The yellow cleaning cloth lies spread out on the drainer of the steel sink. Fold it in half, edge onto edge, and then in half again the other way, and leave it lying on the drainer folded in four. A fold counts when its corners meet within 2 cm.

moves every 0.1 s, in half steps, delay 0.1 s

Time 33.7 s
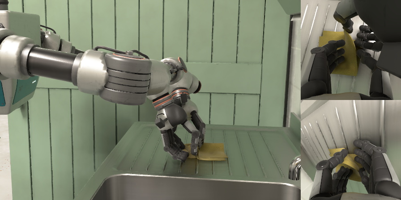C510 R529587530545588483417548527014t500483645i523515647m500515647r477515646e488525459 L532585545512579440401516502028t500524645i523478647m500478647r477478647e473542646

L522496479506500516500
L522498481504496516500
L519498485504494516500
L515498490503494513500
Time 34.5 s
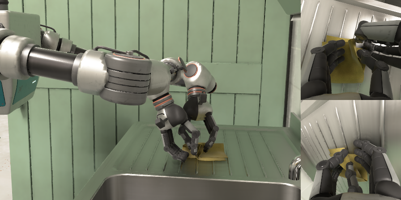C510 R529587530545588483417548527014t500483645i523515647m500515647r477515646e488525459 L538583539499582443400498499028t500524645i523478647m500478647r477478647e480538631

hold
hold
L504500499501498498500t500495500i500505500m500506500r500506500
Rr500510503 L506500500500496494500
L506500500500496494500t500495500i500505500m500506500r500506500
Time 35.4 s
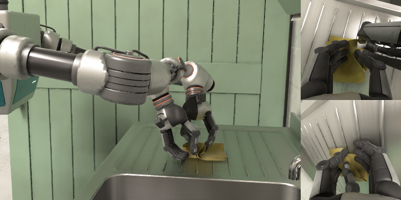C510 R529587530545588483417548527014t500483645i523515647m500515647r477515647e488525459 L539583539507582443400504495013t500517645i523485647m500486647r477486647e479538633

Lt500495500i500505500m500506499r500506499
L502500501500500500500t500495500i500505500m500506500r500506500
Lt500495500i500505500m500505500
Lt500495500i500505500m500505500r500505500
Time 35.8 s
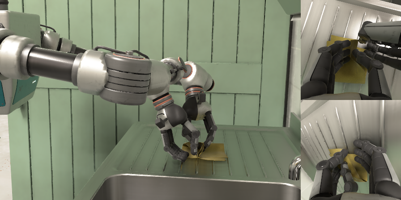C510 R529587530545588483417548527014t500483645i523515647m500515647r477515646e488525459 L539583539508582444400505494001t500512645i523491647m500493647r477493647e479538633

Lt500494499i500505500m500507499r500505500
Lt500497499i500506500m500503499
Lt500495498i500501499m500505498r500501499
Lt500490496i500503498m500508497r500503498
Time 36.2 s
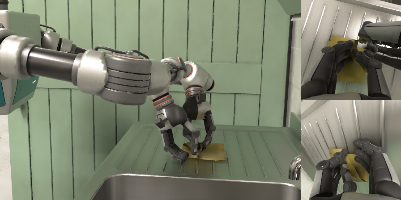C510 R529587530545588483417548527014t500483645i523515647m500515647r477515646e488525459 L539583539508582444400505494001t500511646i523497647m500493649r477498647e479538633

Lt500486494i500504498m500510496r500504498
Lt500485493i500504498m500511495r500504498
Rr500509503
hold
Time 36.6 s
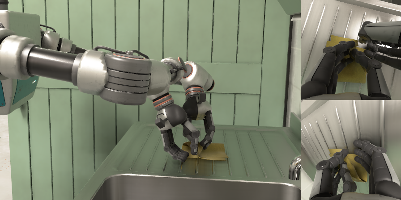C510 R529587530545588483417548527014t500483645i523515647m500515647r477515646e488525459 L539583539508582444400505494000t500509646i523501644m500491648r477503644e479538633

Lt500487494
hold
L503498503499496502500
L505494505501490504500
L509486511502482507500
L512480516504474509500
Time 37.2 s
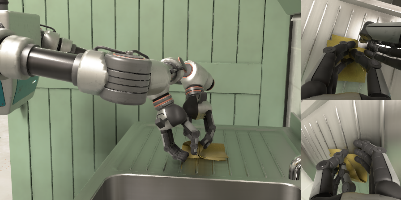C510 R529587530545588483417548527014t500483645i523515647m500515647r477515646e488525459 L540582540508582444401504490000t500509645i523501644m500491649r477503644e479538634

L514476523507462512500
L516476532510450517500
Rr500509504 L516476538511438520500
L513480541515428521500
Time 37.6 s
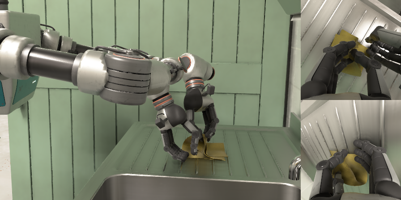C510 R529587530545588483417548527014t500483645i523515647m500515647r477515646e488525459 L543577545515586451407495463000t500509645i523501644m500491649r477503644e480531637

L512482545520418518500
L512484547521408514500
Rr500510503 L509488548519402507500
L505492547516402502500
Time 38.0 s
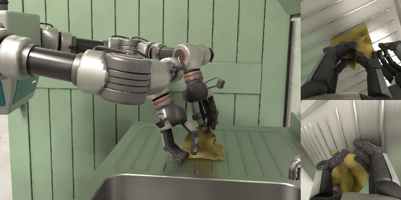C510 R529587530545588483417548527014t500483645i523515647m500515647r477515647e488525459 L545573555526593476446493416000t500508645i523502644m500491649r477503644e482520637

L501494548509406498500
Rr500510502 L495498546504410493500m500513495
L488502544499414489500
L482502543494416486500
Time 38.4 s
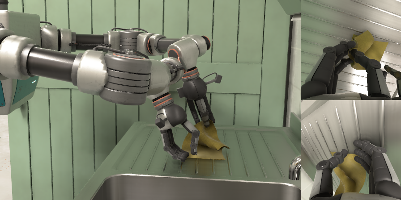C510 R529587530545588483417548527014t500483645i523515647m500515647r477515647e488525459 L545572567535594504514499401000t500508645i523502644m500491649r477503644e483513636

L476502541486418484500
L471504538476420481500
L463512535464420480500
L457520534456422479500
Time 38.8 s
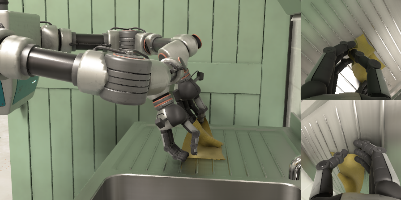C510 R529587530545588483417548527014t500483645i523515647m500515647r477515647e488525459 L540572576539590517568484429000t500508645i523502644m500491649r477503644e482514641

L456526531453428481500
L460530524456442486500
L472532517465464490500
L485530510475482493500
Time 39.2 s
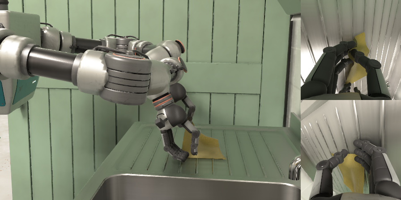C510 R529587530545588483417548527014t500483645i523515647m500515647r477515646e488525459 L531577582546588509588457481000t500508645i523502644m500491649r477503644e475522654

L494526507482492497500
L496520505488496499500e486510521
L499516504492498500500
L501508502494500498500
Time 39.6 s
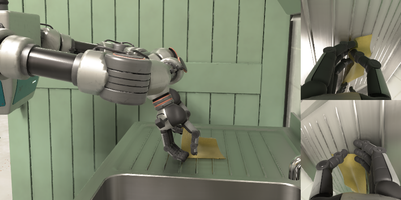C510 R529587530545588483417548527014t500483645i523515647m500515647r477515646e488525459 L528583584548588501587452496000t500508645i523502644m500491649r477502644e471527661

L502504501
hold
hold
L501494498504500501500
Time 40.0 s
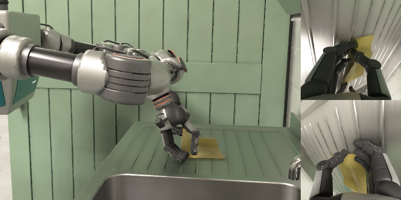C510 R529587530545588483417548527014t500483645i523515647m500515647r477515646e488525459 L528584584549587498587451498000t500508645i523502644m500491649r477502644e469528662

L501484496506500502500
L507470491512502503500
L510460488519508505500
L517464482525518507500
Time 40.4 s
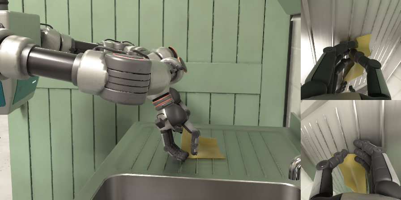C510 R529587530545588483417548527014t500483645i523515647m500515647r477515646e488525459 L529580583548588502588452495000t500508645i523502644m500491649r477502644e472525660

L526470480531528509500
L536476477540546513500
L544482475545562519500
L543488473544570521500
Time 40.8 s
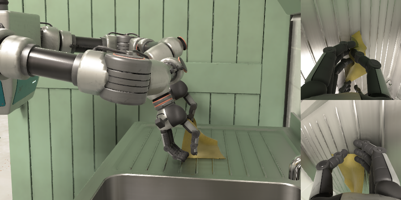C510 R529587530545588483417548527014t500483645i523515647m500515647r477515646e488525459 L534573579543589513586463465000t500508645i523502644m500491649r477503644e478517649

Rr500509503 L537492473538572521500
L531498471528570518500
L525502472520570518500
L521504470512570516500
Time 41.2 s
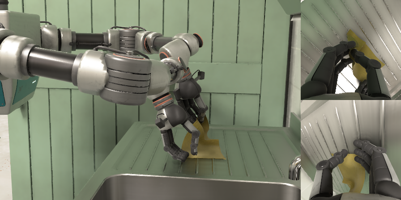C510 R529587530545588483417548527014t500483645i523515647m500515647r477515646e488525459 L542571573537591518558492419000t500508645i523502644m500491649r477503644e483512637

L519506470505570512500
L513508468501570511500
L506510471498570508500
Rr500509504 L500512471495570505500
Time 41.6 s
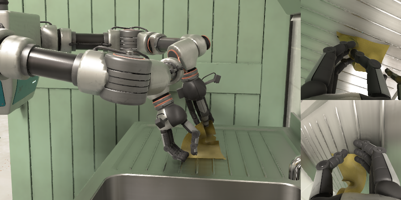C510 R529587530545588483417548527014t500483645i523515647m500515647r477515646e488525459 L546572566533594504509501400000t500508645i523502644m500491649r477503644e483513635

L497512472489568503500
L497514474484566500500
Rr500510503 L495516474482566497500
L491518473481564493500
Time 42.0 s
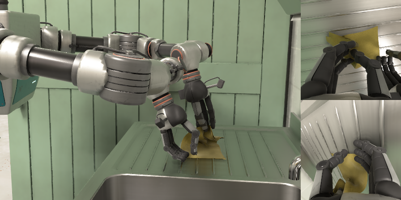C510 R529587530545588483417548527014t500483645i523515647m500515647r477515647e488525459 L545575560528594481459494409000t500508645i523502644m500491649r477503644e482518639

L490518470483562487500
L486518467482558483500
Rr500510502 L486518467483554481500
L487518473488550482500
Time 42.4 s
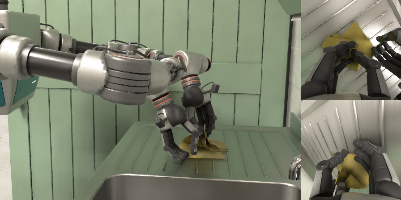C510 R529587530545588483417548527014t500483645i523515647m500515647r477515647e488525459 L542578552521588458422490439000t500508645i523502644m500491649r477503644e479528642

L489516480492546485500
L492512485494542492500
L494512490496536499500
L497508495497530503500
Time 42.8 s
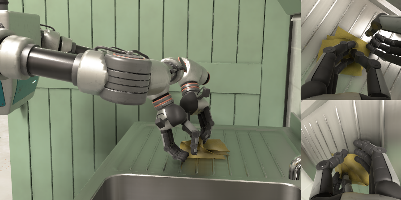C510 R529587530545588483417548527014t500483645i523515647m500515647r477515647e488525459 L539581547513583446405496470000t500508645i523502644m500491649r477503644e478535642

L497508497499524504500
L499506498499516502500
L500502500499510502500
L500500500
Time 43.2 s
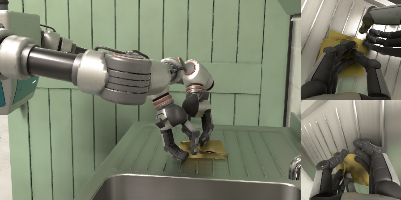C510 R529587530545588483417548527014t500483645i523515647m500515647r477515646e488525459 L538583546501582443401494488000t500508645i523502644m500491649r477503644e478537638

hold
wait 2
L502502501
L501502498500502500500
L495502495500506500500
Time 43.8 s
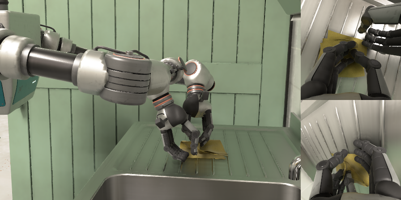C510 R529587530545588483417548527014t500483645i523515647m500515647r477515646e488525459 L538583547500582443401493490000t500508645i523502644m500491649r477503644e479537637

L491504489500510500500
L487504486500512500500
L489504487500512500500
L491504489500510500500
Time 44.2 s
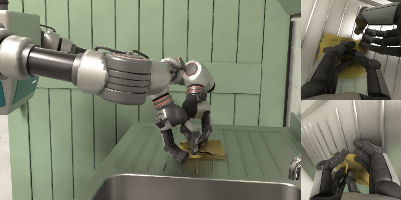C510 R529587530545588483417548527014t500483645i523515647m500515647r477515646e488525459 L536583544496582443400493497000t500508645i523502644m500491649r477503644e479538635

L496502493500506500500
hold
hold
L500502500
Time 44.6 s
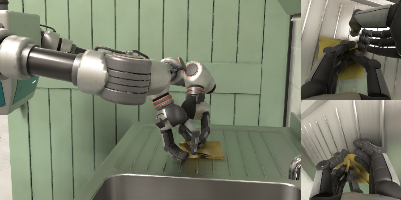C510 R529587530545588483417548527014t500483645i523515647m500515647r477515646e488525459 L535584543494582443400493502000t500508645i523502644m500491649r477503644e479538634

hold
L499502498500502500500
L495500495500506500500
L493500494499508502500
L493500494499506502500
L497502497500504500500
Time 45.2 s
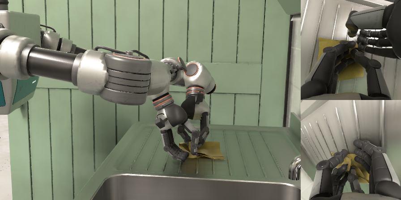C510 R529587530545588483417548527014t500483645i523515647m500515647r477515646e488525459 L534584542491582444400493505000t500508645i523502644m500491649r477503644e479538633

hold
L500502500
hold
hold
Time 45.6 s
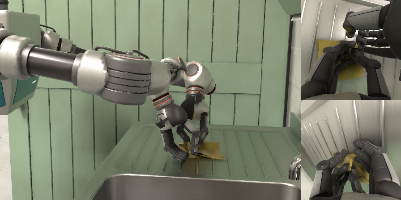C510 R529587530545588483417548527014t500483645i523515647m500515647r477515646e488525459 L533584542490582444401493507000t500508645i523502644m500491649r477503644e479538632

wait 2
Lm500513495
Rr500510503 L502500499t500495496i500494501m500507496r500494501
Lt500508499i500483503m500495498r500484503
Lt500517500i500478502m500487498r500480502
Lt500519501m500484499r500478502
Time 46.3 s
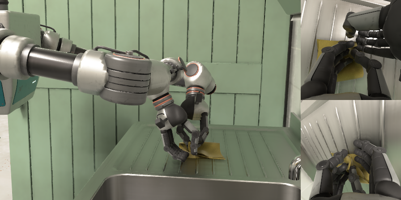C510 R529587530545588483417548527014t500483645i523515647m500515647r477515646e488525459 L533584542490582444401493507001t500509644i523496645m500490648r477497645e479538632

Li500487501r500484501
Lt500507500i500492500m500494500r500490500
hold
Li500498500
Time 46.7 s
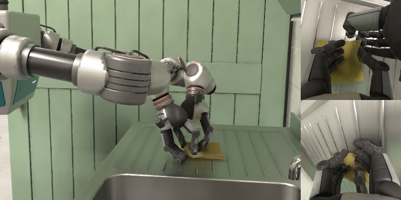C510 R529587530545588483417548527014t500483645i523515647m500515647r477515647e488525459 L533584542490582444401493507033t500526645i523477647m500475647r477476647e479538632

hold
Rr500509504
hold
L502500501
Rr500510503
L504500499
hold
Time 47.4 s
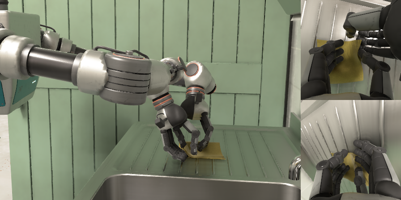C510 R529587530545588483417548527014t500483645i523515647m500515647r477515647e488525459 L533583542490582444400493507034t500527645i523475647m500475647r477474646e480538632

L502500501
Rr500510502 L503496505
L503492513
L504484524
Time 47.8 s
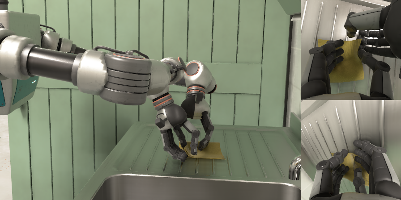C510 R529587530545588483417548527014t500483645i523515647m500515647r477515647e488525459 L534583542490582444400493507034t500527645i523475647m500475647r477474646e480538632

L506476537
L509462550
L510452559
L514442562
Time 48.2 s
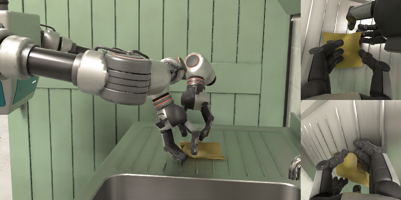C510 R529587530545588483417548527014t500483645i523515647m500515647r477515647e488525459 L535576551490582444400493507034t500527645i523475647m500475647r477474646e479535638

L516436563
L515432558
L517430550
L515446535
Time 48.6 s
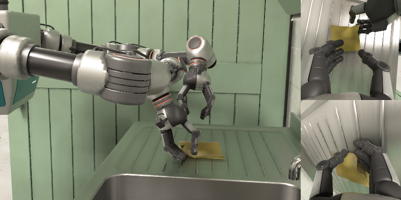C510 R529587530545588483417548527014t500483645i523515647m500515647r477515646e488525459 L538561565491582444400493507034t500527645i523475647m500475647r477474646e478528646

L509466521
L506484510
hold
hold
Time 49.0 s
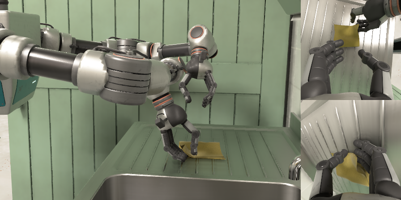C510 R529587530545588483417548527014t500483645i523515647m500515647r477515646e488525459 L539554569490582444400493507034t500527645i523475647m500475647r477474646e478524648

R501502498
R501498498
R500494500
R496490501
R483492501r500505502
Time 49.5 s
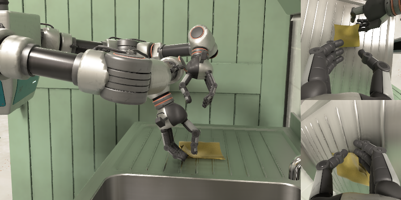C510 R529586530545588483417548527014t500483645i523515647m500515647r477519648e488524459 L539555569490582444401493507034t500527645i523475647m500475647r477474646e478524648

R471492500r500501501
R468490502500498500500r500494498
R475486501501494502500r500492497
R481474503501486504500
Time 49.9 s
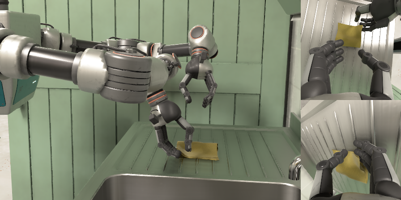C510 R524584530545588483416548527014t500483645i523515647m500515647r477522649e488523458 L539555569490582444401493507034t500527645i523475647m500475647r477474646e478524648

R486462506503482505500
R495460509503480505500
R503466513503480505500
R520474526503480505500
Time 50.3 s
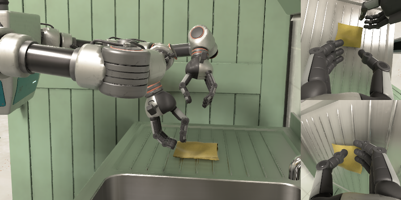C510 R520577532544589490412545517014t500483645i523515647m500515647r477516647e487520455 L539555569490582444401493507034t500527645i523475647m500475647r477474646e478524648

R535478539503480505500
R533486536501484504500
R525494528501488502500
R515498514
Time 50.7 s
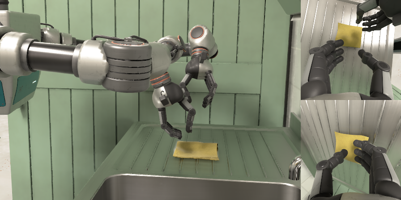C510 R526572539541591497409541505014t500483645i523515647m500515647r477516647e489517458 L539555569490582444401493507034t500527645i523475647m500475647r477474646e478524648

hold
hold
hold
R499490496499500502500t500497500i500503500m500503500r500502500e501484498
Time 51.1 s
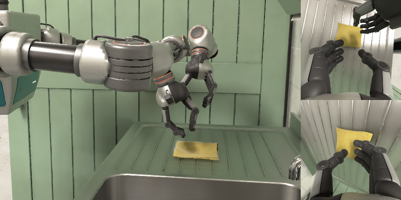C510 R528572541541591499409541503014t500483645i523515647m500515647r477516647e489518460 L539555569490582444401493507034t500527645i523475647m500475647r477474646e478524648

R498476491t500492500i500509500m500508500r500508500e500478494
R498458479501500504500t500487500i500514500m500513500r500513500
R497444466500500506500t500483500i500517500m500517500r500517500
R496440453500500508500t500483500i500516500m500516500r500516500
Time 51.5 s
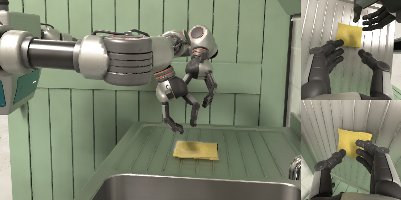C510 R527567538539592499408539502027t500477645i523522647m500522647r477522647e489514457 L539555569490582444401493507034t500527645i523475647m500475647r477474646e478524648

R494446446500500508500
R494456440500500506500
R493462436500500506500
R491470437500500508500
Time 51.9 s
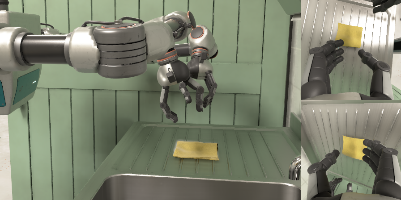C510 R526555527535594499406535502058t500462645i523537647m500537647r477537647e485508447 L539555569490582444401493507034t500527645i523475647m500475647r477474646e478524648

R491478442
R495488457499502504500
R497494474499502504500
R499498489499500502500
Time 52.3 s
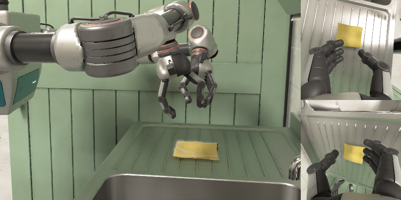C510 R525550515531595499405531503060t500460645i523538647m500538647r477538647e481507438 L539555569490582444401493507034t500527645i523475647m500475647r477474646e478524648

R501498498
hold
R500500500
hold
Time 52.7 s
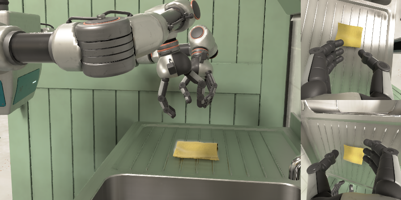C510 R524549513530595499405530503060t500460645i523538647m500538647r477538647e480507436 L539555569490582444401493507034t500527645i523475647m500475647r477474646e478524648

hold
hold
hold
hold
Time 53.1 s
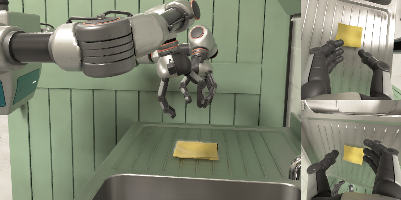C510 R524550513530595499405530503060t500460645i523538647m500538647r477538647e480507436 L539555569490582444401493507034t500527645i523475647m500475647r477474646e478524648

hold
hold
hold
hold
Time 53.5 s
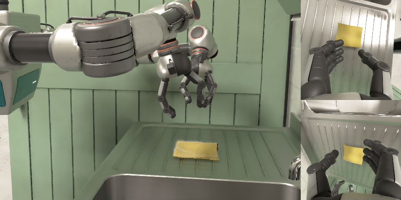C510 R524550513530595499405530503060t500460645i523538647m500538647r477538647e480507436 L539555569490582444401493507034t500527645i523475647m500475647r477474646e478524648

done
